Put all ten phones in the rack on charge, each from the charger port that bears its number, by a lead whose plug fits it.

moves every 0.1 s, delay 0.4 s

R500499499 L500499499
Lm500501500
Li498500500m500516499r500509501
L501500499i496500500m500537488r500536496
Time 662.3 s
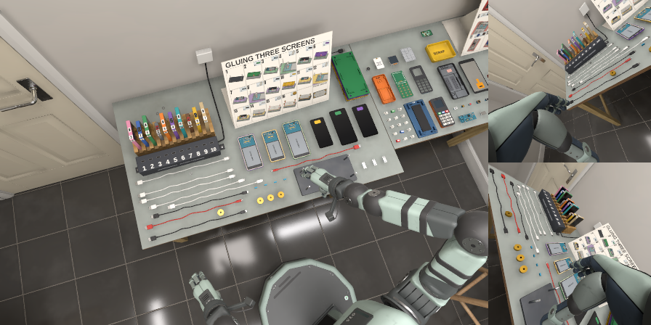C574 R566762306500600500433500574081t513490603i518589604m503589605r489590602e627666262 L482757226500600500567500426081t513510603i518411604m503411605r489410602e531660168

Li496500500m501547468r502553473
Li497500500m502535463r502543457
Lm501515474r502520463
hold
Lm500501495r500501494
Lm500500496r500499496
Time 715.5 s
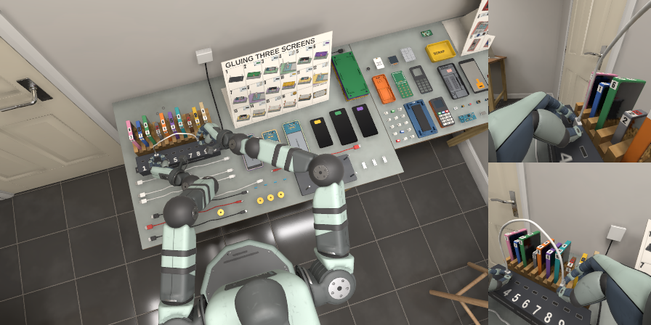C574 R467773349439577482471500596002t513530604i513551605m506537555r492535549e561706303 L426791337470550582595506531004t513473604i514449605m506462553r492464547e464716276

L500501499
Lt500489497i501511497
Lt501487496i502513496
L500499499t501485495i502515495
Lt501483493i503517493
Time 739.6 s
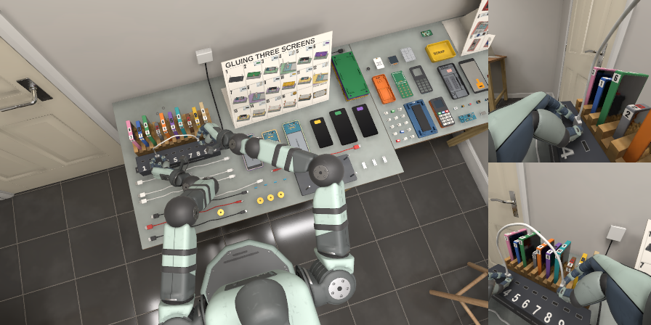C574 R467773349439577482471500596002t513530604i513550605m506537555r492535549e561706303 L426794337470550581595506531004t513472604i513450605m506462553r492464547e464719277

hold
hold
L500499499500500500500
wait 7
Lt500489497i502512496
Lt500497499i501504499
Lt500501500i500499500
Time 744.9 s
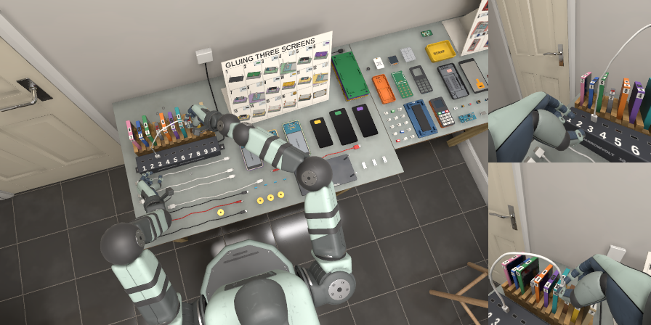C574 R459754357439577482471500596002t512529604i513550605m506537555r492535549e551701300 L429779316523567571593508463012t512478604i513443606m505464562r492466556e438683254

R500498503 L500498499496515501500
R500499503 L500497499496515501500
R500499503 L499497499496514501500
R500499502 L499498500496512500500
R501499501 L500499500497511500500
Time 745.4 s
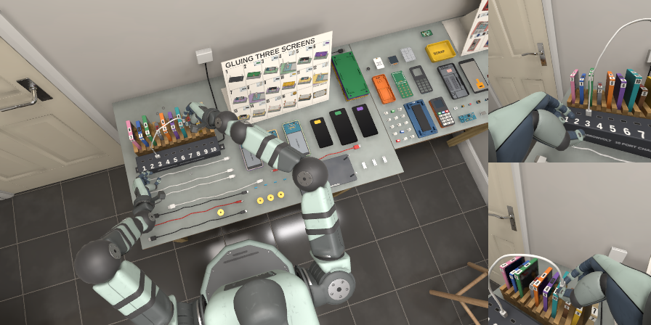C574 R457753359439577482471500596002t512529604i513550605m506537555r492535549e549702300 L428778315540572557579504439012t512478604i513443606m505464562r492466556e426682244

R501499501 L501499499497509500500
L501500499498506500500
L501499500499503500500
hold
L501499499
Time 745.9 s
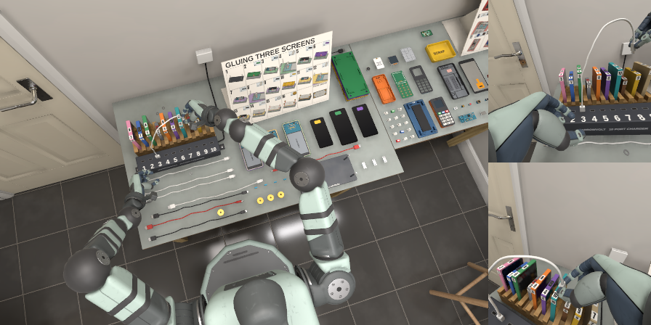C574 R457753361439577482471500596002t512529604i513550605m506537555r492535549e547703300 L428778315550576542563500422012t512478604i513443606m505464562r492466556e422682241

hold
hold
hold
L502499499
R502499499
L502499500
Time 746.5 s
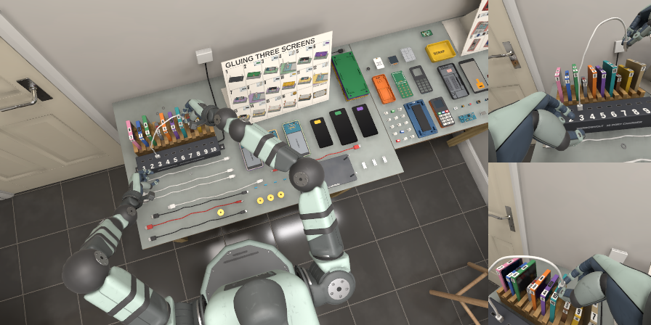C574 R456753361439577482471500596002t512529604i513550605m506537555r492535549e547703300 L428778315552576538560499420012t512478604i513443606m505464562r492466556e422683241

hold
hold
hold
B500504500
B501514500
B503527500
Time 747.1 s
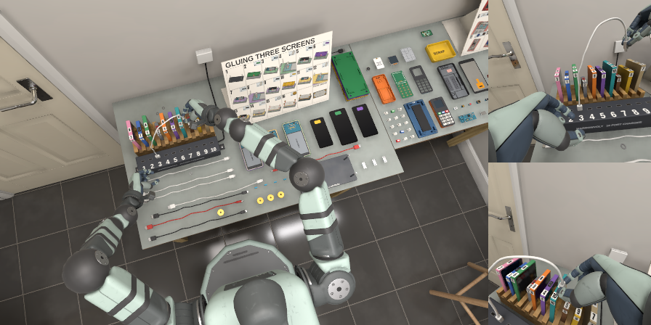C574 R457753361439577482471500596002t512529604i513550605m506537555r492535549e547703300 L428778315552576538560499420012t512478604i513443606m505464562r492466556e422682241

B505539500
B505550500
R496500498 B506556500
B506557500
B506555501
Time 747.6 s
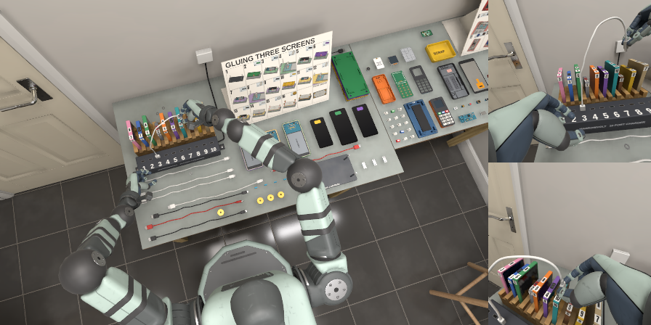C574 R453753360438576482471500596002t512529604i513550605m506537555r492535549e542703299 L425777314552577538560499420012t512478604i513443606m505464562r492466556e417682240

Rt502505499 B505550501
B504541500
B503529500
B501515500
hold
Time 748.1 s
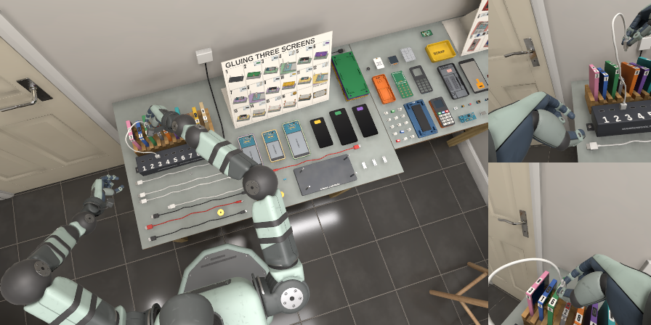C574 R421753354439577482471500596002t512529604i513550605m506537555r492535549e510703293 L392778308552576538560499420012t512478604i513443606m505464562r492466556e385682234

hold
hold
Rt500505499
L497501498
hold
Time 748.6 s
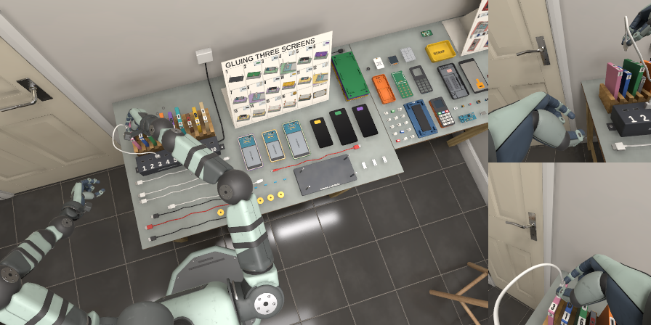C574 R411753352439577482471500596002t513529604i513550605m506537555r492535549e502703291 L382778306552576538560499420012t512478604i513443606m505464562r492466556e377682233

hold
hold
hold
hold
R500500499 L500500502500501500500
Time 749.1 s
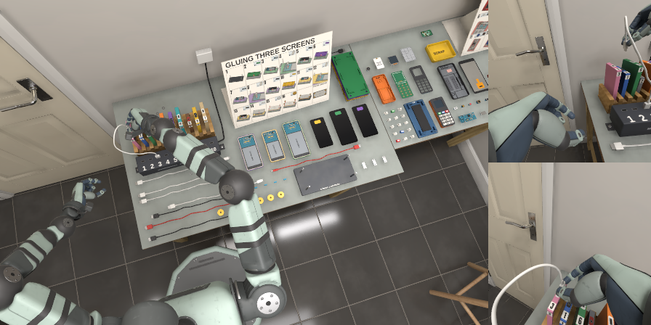C574 R411753352439577482471500596002t513529605i513550605m506537555r492535549e502703291 L382778306552576538560499420012t512478604i513443606m505464562r492466556e377683232

R500502499499500501500 L499502506500502500500
R500504501499500502500 L498503510501503500500
R500505503498501503500 L497503514501504500500
R499506502498501503500 L497504517500505500500
R498507501498500503500 L496504518500506500500
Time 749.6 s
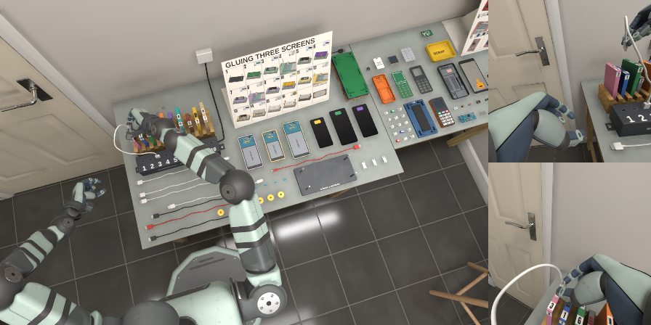C574 R411753352439577482471500596002t513529605i513550605m506537555r492535549e502703291 L383778307552576538560499420012t512478604i513443606m505464562r492466556e377683233

R498507502498500503500 L496504518501506500500
R499508502498500504500 L496504518501506499500
R499507502498501504500 L497505518501506499500
R499507502498501503500 L496506517501505500500
R498506502498500503500 L497506517501505500500
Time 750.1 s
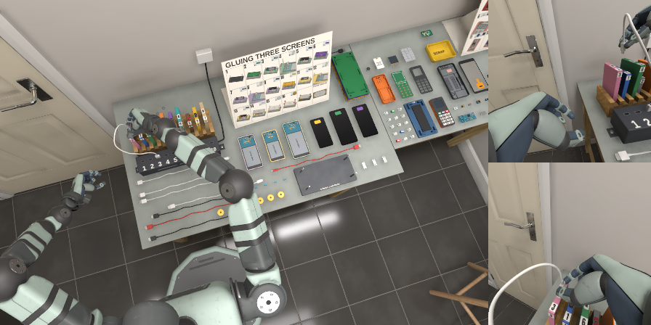C574 R410757354435573480472502596002t513529605i513550605m506537555r492535549e501708293 L380780315556576533552499415012t512478604i513443606m505464562r492466556e375690238

R498507501498500504500 L496505517501506500500
R499506501498500504500 L497504517501506500500
R499506501498501503500t500506498 L497503515501505500500
R500504501 L498503511500503500500
R500503500499500501500 L499501507500502500500
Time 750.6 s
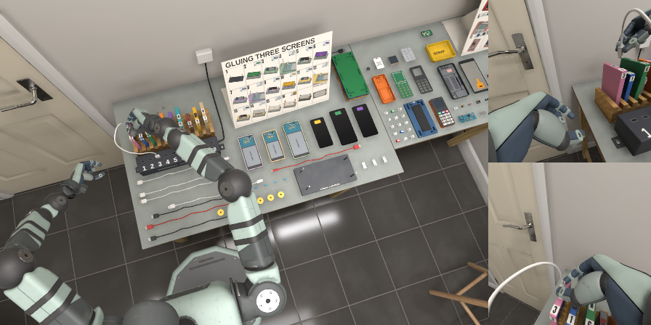C574 R408761355431568477472504596002t513529605i513550605m506537555r492535549e500714294 L378784325560575529543500410012t512478604i513443606m505464562r492466556e373699243

L500500503
R501499498500500501500
hold
hold
R502499499
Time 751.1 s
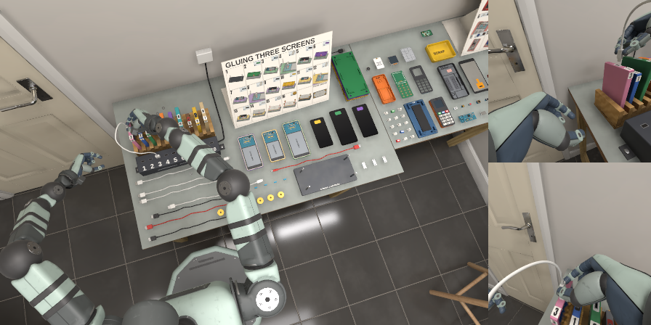C574 R407763356428565476473506596002t512530604i513550605m506537555r492535549e499717295 L376786331562575525537500407012t512478604i513443606m505464562r492466556e372706246

R502500499
R501501499
R501501499
R501502499
R501502499
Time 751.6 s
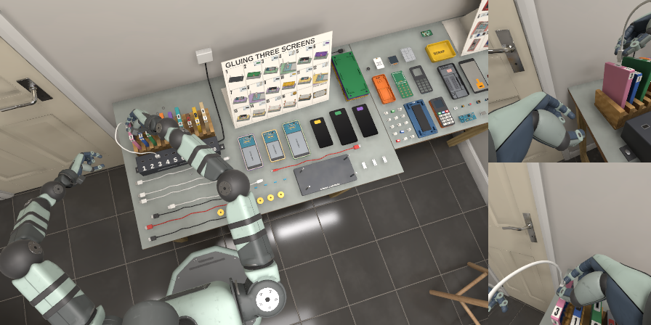C574 R407763356428565476473505596001t512530604i513551605m506537555r492535549e499717295 L376786331562575525537500407012t512478604i513443606m505464562r492466556e372706246

hold
R501501498
R502502499
R502502499
R502502498
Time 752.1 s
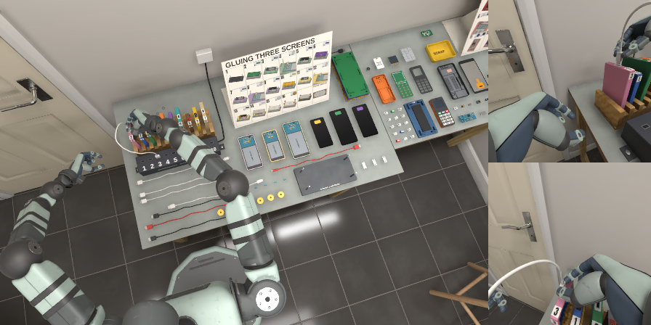C574 R406764357428565476473505596001t512530604i513551605m506537555r492535549e499718295 L376786331562575525537500407012t512478604i513443606m505464562r492466556e372706246

R502502498
R502502499
R501499499
R501498498
hold
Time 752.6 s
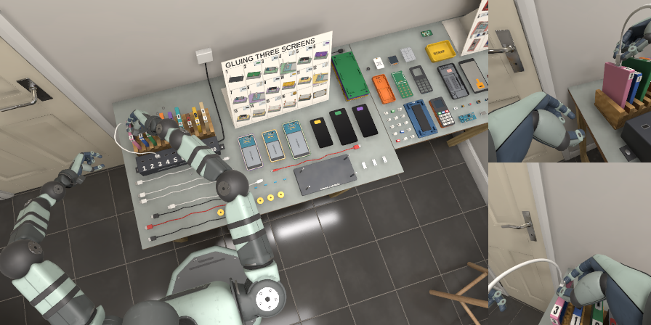C574 R406765357428565476473505596001t512530604i513551605m506537555r492535549e499718295 L376786331562575525537500407012t512478604i513443606m505464562r492466556e372706246

hold
hold
hold
Rt500508498i501492498
R502500498t501509497i502491497m500500499r500501499
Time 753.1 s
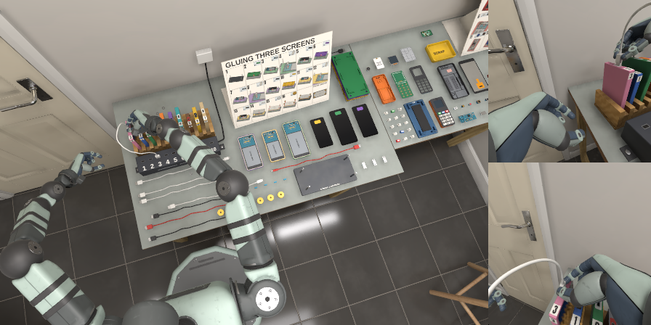C574 R406765357428565476473505596001t512530604i513551605m506537555r492535549e499718295 L376786331562575525537500407012t512478604i513443606m505464562r492466556e372706246

Rm500500498
R501501499t501510497i502490497r499501498
R501501499i501491497
Rr500500499
R502501499t501512496i501489496
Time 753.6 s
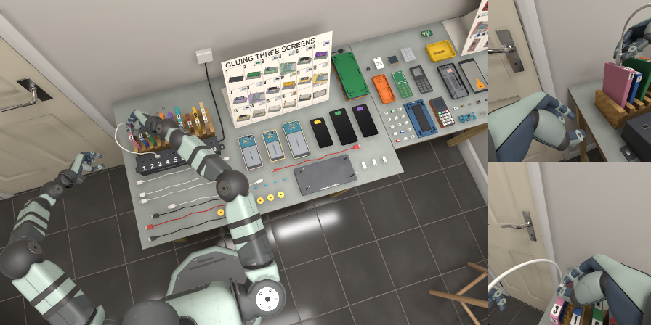C574 R406765356428565476473505596001t512530604i514550605m506537554r492536548e499718295 L376786331562575525537500407012t512478604i513443606m505464562r492466556e372706246

R502502499t501514495i502486495m500501500
R502503499t501516494i502484494
R502503499t502518493i503482493
Rt502521491i503481491
R501503498i503480491
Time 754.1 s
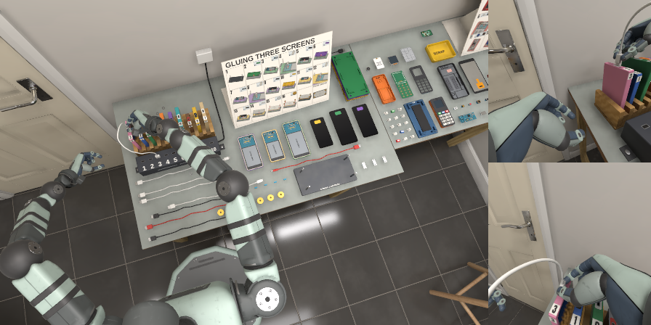C574 R406766357428565476473505596001t513530604i513550605m506537553r492536547e499719295 L376786331562575525537500407012t512478604i513443606m505464562r492466556e372706246

Rt502521491
hold
R501500499
R501500499t503522491
R501500499
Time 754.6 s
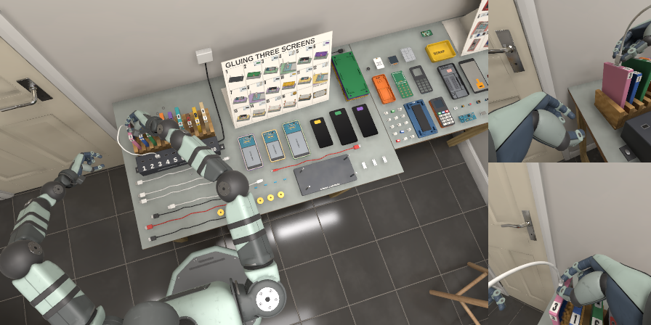C574 R406766356427564476473505596000t513531604i519549605m506538553r492536547e499719295 L376786331562575525537500407012t512478604i513443606m505464562r492466556e372706246

hold
hold
hold
R501499499t504521490i499480490
R501498500
R501497500
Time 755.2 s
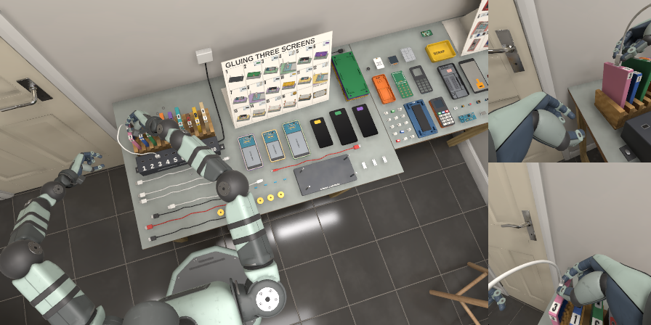C574 R406766356428565476473505596000t513531604i518549605m506538553r492536547e499719295 L376786331562575525537500407012t512478604i513443606m505464562r492466556e372706246

R501496499t504515494i499486494m500500499
R501495498t504509497i498492497
R502494498
hold
R502498499
hold
